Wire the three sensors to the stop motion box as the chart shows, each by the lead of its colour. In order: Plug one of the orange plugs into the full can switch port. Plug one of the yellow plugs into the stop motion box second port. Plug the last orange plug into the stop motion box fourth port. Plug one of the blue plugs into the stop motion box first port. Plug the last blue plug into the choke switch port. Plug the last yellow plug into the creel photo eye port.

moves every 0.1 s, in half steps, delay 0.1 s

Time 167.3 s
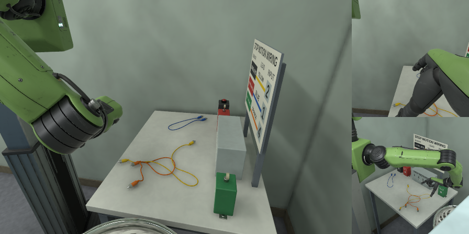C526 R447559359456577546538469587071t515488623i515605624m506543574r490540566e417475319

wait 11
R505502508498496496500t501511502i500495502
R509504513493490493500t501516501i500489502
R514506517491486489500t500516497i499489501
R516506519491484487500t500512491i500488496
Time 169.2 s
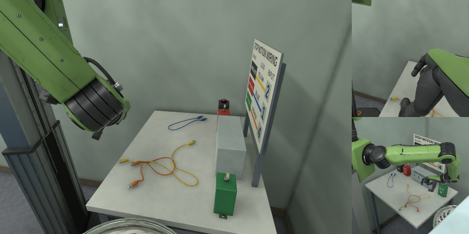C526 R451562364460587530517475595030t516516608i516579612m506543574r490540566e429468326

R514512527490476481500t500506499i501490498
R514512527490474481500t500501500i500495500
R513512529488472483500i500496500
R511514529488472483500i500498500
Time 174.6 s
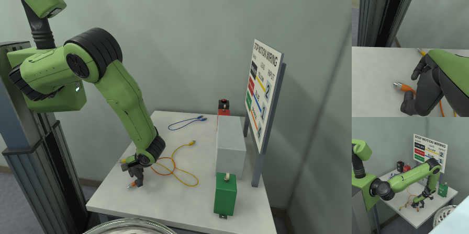C526 R459631382495600493442503582014t517526607i517568607m506543574r490540566e456514355

R500506500
R500506502
R498508502
R500508500e500510502
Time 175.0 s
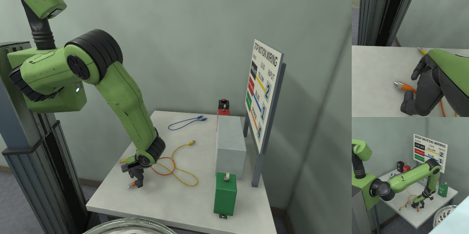C526 R459632382495600493442503582014t517526607i517568607m506543574r490540566e456515355

R500510500
R500510500
R500510500e500510500
R500510500
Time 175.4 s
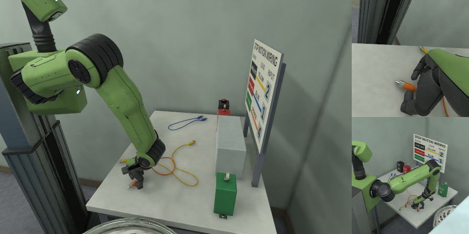C526 R459634382495600493442503582014t517526607i517568607m506543574r490540566e456517355

R500510502
R500508502
R500508500
R500506500
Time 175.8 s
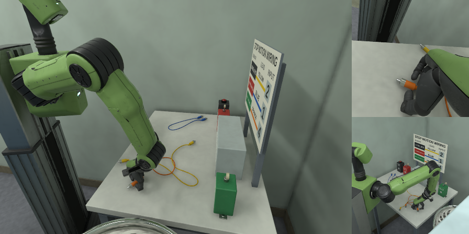C526 R459636382495600493442503582014t517526607i517568607m506543574r490540566e456519355

R500506500
R500506500
hold
hold
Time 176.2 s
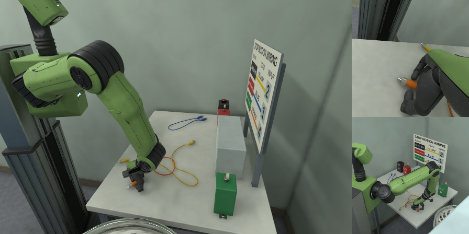C526 R459637382495600493442503582014t517526607i517568607m506543574r490540566e456521355

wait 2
Rt500502500i500499500
Rt500505500i500495500
hold
Ri500495500
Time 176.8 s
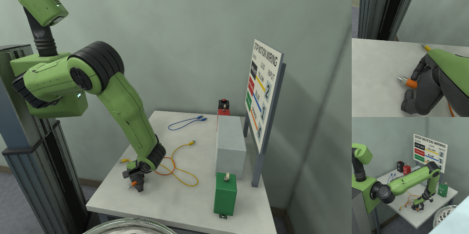C526 R459637382495600493442503582008t517530607i518564608m506543574r490540566e456520355

Rt500502500i500495500
Ri500495500
Rt501502500i501495500
Rt501503500i501495500
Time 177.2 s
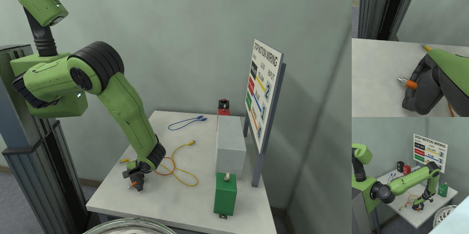C526 R459637382495600493442503582004t517532607i518559608m506543574r490540566e456520355

Rt500500499i500499499
Rt500503497i500497497m500500499r500500499
Rt500506496i501494496m500500497r500500497
Rt501507497
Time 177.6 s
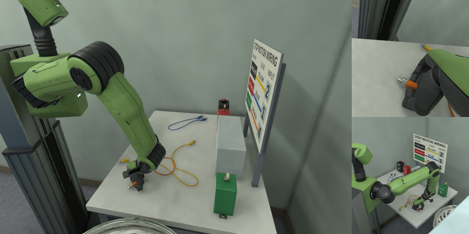C526 R459637382495600493442503582002t518534605i518558607m506543573r490540564e456520355

Rt501507498i502492497m500500497r500500497
Rm500500497r500500497
Rm500500497
Rm500500497r500500497
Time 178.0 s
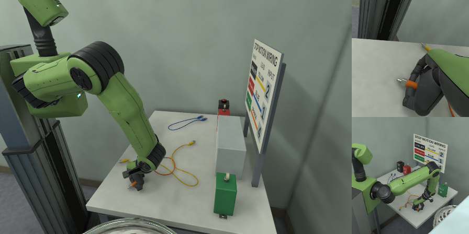C526 R459637382495600493442503582001t518534606i520557608m506543569r490540561e456520355

hold
Rm500500497r500501497
hold
Rm500500497r500501498
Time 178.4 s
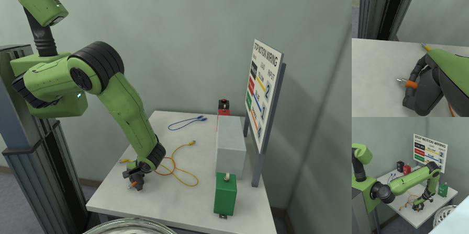C526 R459637382495600493442503582001t518534606i520557608m506543565r490541557e456520355

hold
hold
R500494500502502502500m500502499r500501499
R500484500506504501500
R502476500510504503500
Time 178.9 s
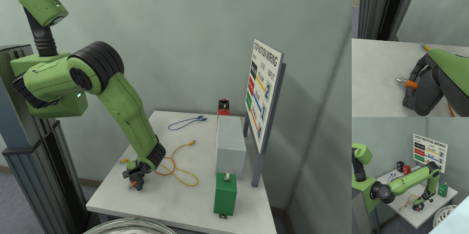C526 R459636382494600494443502582002t518534606i520557608m506545563r490542556e455520354

R502470498514502503500
R504464496518496500500
R508458495524492496500
R515460493523488490500
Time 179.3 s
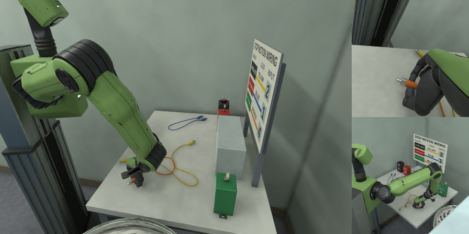C526 R459629382494600506443492581002t518534606i520557608m506545563r490543555e450518348

R525466492522486482500
R527474492520486478500
R527482490518486476500
R525486490516484476500
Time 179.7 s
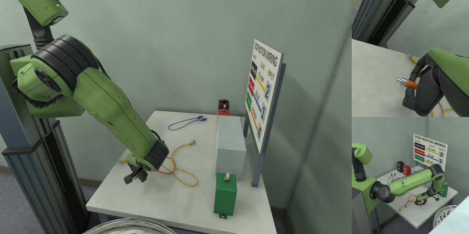C526 R465623381506598521434488574002t518534606i520557608m506545563r490543555e445517343

R523490492514484477500
R522492494514484475500
R522494494514484475500
R519494492512486475500
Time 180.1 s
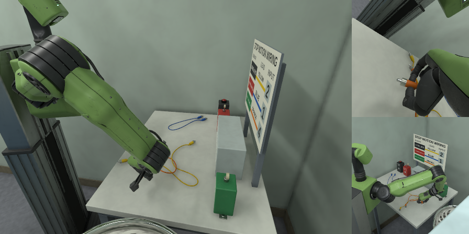C526 R470620380520592533424494564002t518534606i520557608m506545563r490543555e442517340

R519496492510486473500
R519496492510484473500
R518498494510484473500
R520498494510484473500
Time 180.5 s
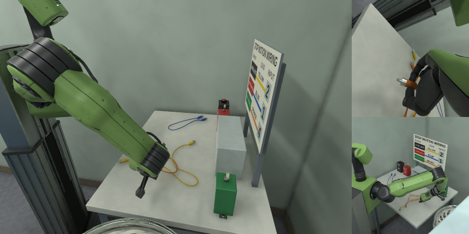C526 R475619379533584543417504555002t518534606i520557608m506545563r490543555e440518338

R519498492508484473500
R519496490507484471500
R519496490505484471500
R519498492503484472500
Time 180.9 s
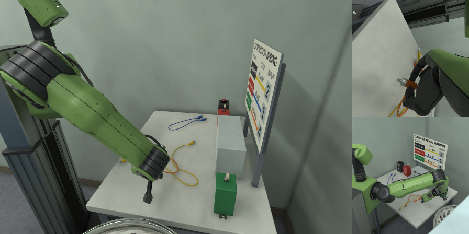C526 R480617378543574552413519546002t518534606i520557608m506545563r490543555e438519336

R519500492503484472500t502507497i500492496
R519498492503484472500
R519498492503482472500
R520498494501482472500
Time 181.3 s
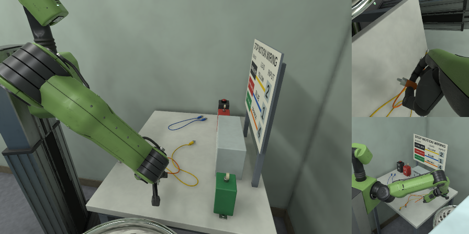C526 R484616376551562560414536536002t518533606i518557608m506545563r490543555e437520334

R518500494499484472500
R520500496500484474500
R520498496497484472500
R522498494495484472500
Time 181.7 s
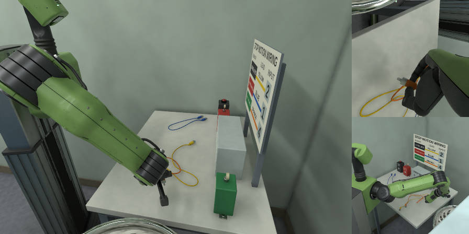C526 R488616375554552566419553525002t519533606i518557608m506545563r490543555e436520334

R520498494495482472500
R520502494495482472500
R522500494494482474500
R522500494492484475500
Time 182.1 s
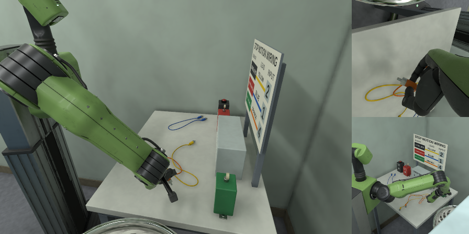C526 R492615374555543572429569513002t519533606i518557608m506545563r490543555e436520334

R522500494490482475500
R522500494490482475500
R523498492488482475500
R525500492488482475500
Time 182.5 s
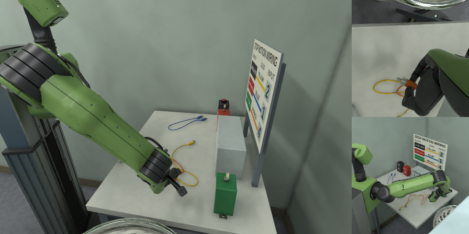C526 R497615373552538576442582499002t519533606i518557608m506545563r490543555e438519336

R525500492486482475500
R526500494486482477500
R526500494484482479500
R528504493484482479500
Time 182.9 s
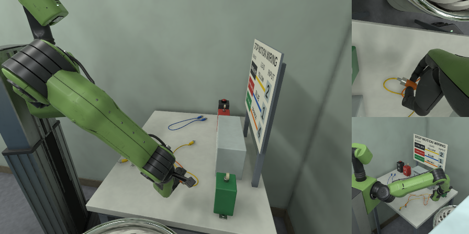C526 R501615372548537579458589483002t519533606i518557608m506545563r490543555e440518338

R529504491482482480500
R527506492482482484500
R525504492483484486500
R522504494485488487500
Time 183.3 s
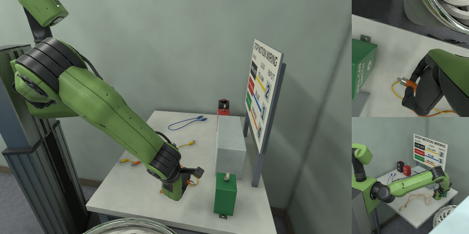C526 R507616370542541581474591468002t519533606i518557608m506545563r490543555e444518342

R516506495489492491500
R510504497491494495500
hold
hold
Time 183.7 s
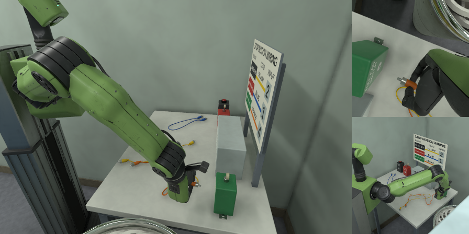C526 R510617369540544580481590460002t519533606i518557608m506545563r490543555e446518344

hold
R498502500
R498512500e500512498
R500528500e500528498
R500536500t500507497e498540500
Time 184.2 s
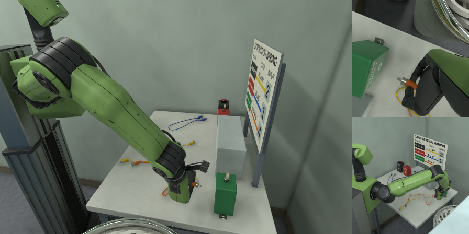C526 R509619369540545580481589460002t519533606i518557608m506545563r490543555e446520344

R502534500e498536500
R502518500
hold
hold
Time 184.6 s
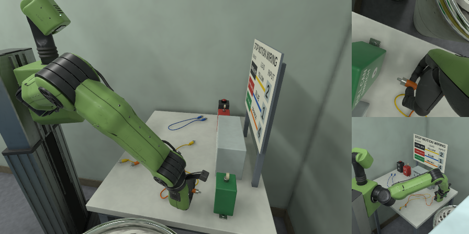C526 R510625369540545580481589459002t518534606i518557608m506545563r490543555e446525344

hold
hold
R504502500498498498500
R510502499495496494500
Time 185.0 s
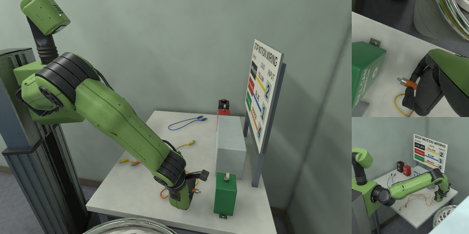C526 R510625369540545580482589459002t518534606i518557608m506545563r490543555e446525344

R516502499491494493500
R520502498489492491500
R520502496489494491500
R522502494490496495500
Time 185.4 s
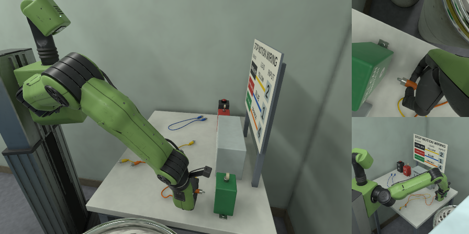C526 R514626368539548579489587452002t518534606i518557608m506545563r490543555e448525346

R522500496492498497500
R520498498492498499500
R516498499494500501500
R512498497
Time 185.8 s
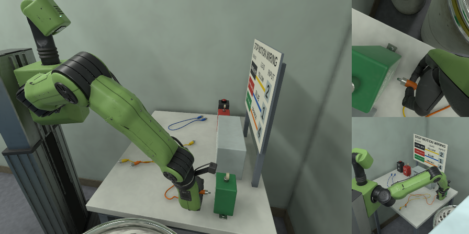C526 R518626367538552576491585447002t518534606i518557608m506545563r490543555e451525350

R506500497
hold
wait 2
R502498500498500500500
R504498500
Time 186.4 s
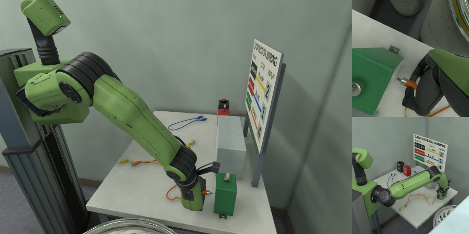C526 R519626367539552576490584447002t518534606i518557608m506545563r490543555e451525350

R504498500
hold
R502498502
R504498502498500500500
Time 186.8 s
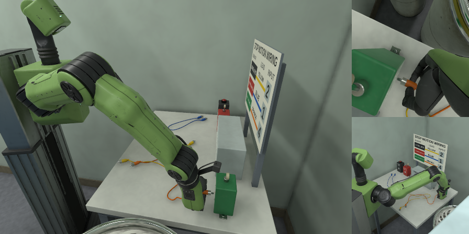C526 R519626366539553576490584446002t518534606i518557608m506545563r490543555e452525351

R504500500
R504500500
R504500500498500500500
R504500500
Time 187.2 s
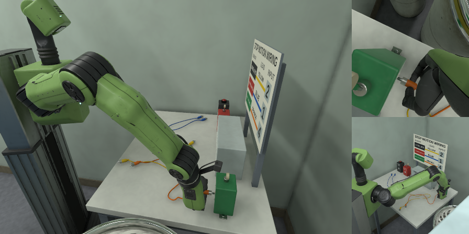C526 R520626366538554575490583446002t518534606i518557608m506545563r490543555e452525352

R504500500
R504500500
R504500498498500500500
R504500498
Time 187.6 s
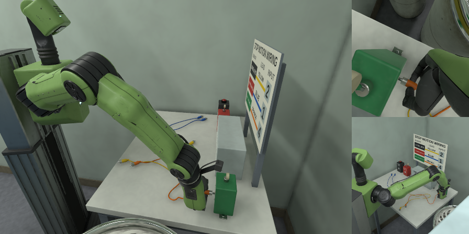C526 R521626366538554575490583445002t518534606i518557608m506545563r490543555e453526352

R506500499
hold
R502500500
hold
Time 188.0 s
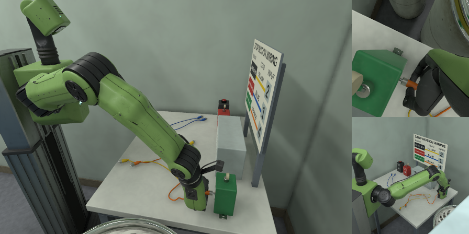C526 R521626366538555574490583445002t517534606i518557608m506545563r490543555e453526353

hold
hold
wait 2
Rt501506497i502492495
Rt501509495i502489493
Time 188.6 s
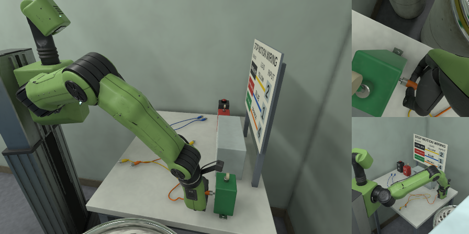C526 R521626366538555574490583445002t517534606i519557608m506545563r490543555e453526352

Rt501510495
hold
hold
R502498502
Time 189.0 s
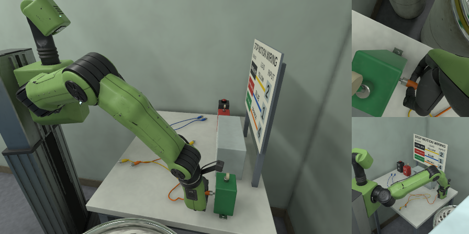C526 R521626366538555574490583445002t517534606i519557607m506545563r490543555e453526352

R504498502
hold
R504498500
R506498499
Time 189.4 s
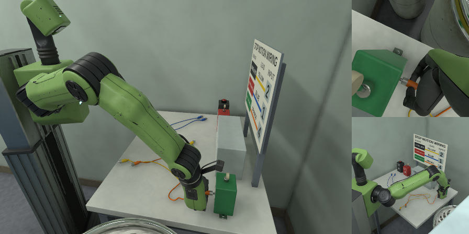C526 R521626366538555574490583445002t517534606i519557607m506545563r490543555e453526353

R506498499498500500500
R508498499
hold
R508496499
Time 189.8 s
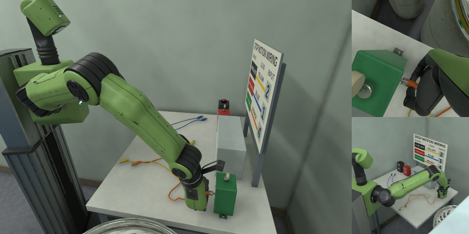C526 R521626366538555574489582444001t516534606i519557607m506545563r490543555e454526353

R508496499
R510496499
R510496497498498500500
R510496497
